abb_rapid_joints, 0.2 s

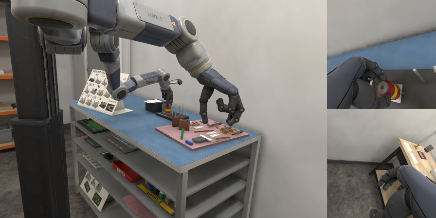R joints 65 97 -94 113 64 -60 58, 493 -240 257, 1 0 -100, 100 0 1, 49, tips 15 14 125, 24 79 126, 6 78 125, -10 40 66, -21 40 60. L joints 79 38 -44 72 2 -70 39, 385 661 80, 0 1 -100, -27 -96 -1, 28, tips 15 -25 124, 24 -69 125, 6 -68 126, -10 -40 66, -21 -39 59. Torso joints 701. Base. Camera 344 -817 428, 1 97 -25, 100 0 4
T_ROB_R: MoveAbsJ [64.9,97.4,-94.3,112.8,63.9,-60.0,57.6], vmax, fine, tool0;
T_ROB_R: g_MoveTo 49.1;
T_ROB_R: Set_thumb [15.0,14.4,124.5];
T_ROB_R: Set_index [23.9,78.7,125.6];
T_ROB_R: Set_middle [5.9,78.4,125.4];
T_ROB_R: Set_ring [-10.2,39.9,66.4];
T_ROB_R: Set_little [-21.2,39.5,59.6];
T_ROB_L: MoveAbsJ [79.1,38.0,-44.0,71.7,2.5,-69.8,39.4], vmax, fine, tool0;
T_ROB_L: g_MoveTo 28.2;
T_ROB_L: Set_thumb [14.8,-25.1,124.4];
T_ROB_L: Set_index [24.2,-68.7,125.3];
T_ROB_L: Set_middle [6.2,-67.9,125.8];
T_ROB_L: Set_ring [-10.3,-39.6,66.2];
T_ROB_L: Set_little [-21.0,-38.8,59.1];
Set_torso [701.1];
Set_base [0.0,0.0,0.0];

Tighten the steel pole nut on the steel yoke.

T_ROB_R: MoveAbsJ [64.9,97.4,-94.2,112.9,63.9,-60.0,57.6], vmax, fine, tool0;
T_ROB_R: g_MoveTo 49.2;
T_ROB_R: Set_thumb [15.1,14.2,124.5];
T_ROB_R: Set_middle [5.8,77.5,125.4];
T_ROB_R: Set_little [-21.7,39.6,59.1];
T_ROB_L: MoveAbsJ [81.0,37.6,-44.3,72.4,5.8,-67.7,33.1], vmax, fine, tool0;
T_ROB_L: g_MoveTo 20.3;
T_ROB_L: Set_thumb [14.9,-29.5,124.4];
T_ROB_L: Set_index [24.2,-63.9,125.3];
T_ROB_L: Set_middle [6.2,-65.1,125.3];
T_ROB_L: Set_ring [-9.9,-39.8,65.8];
T_ROB_L: Set_little [-20.6,-38.8,59.0];
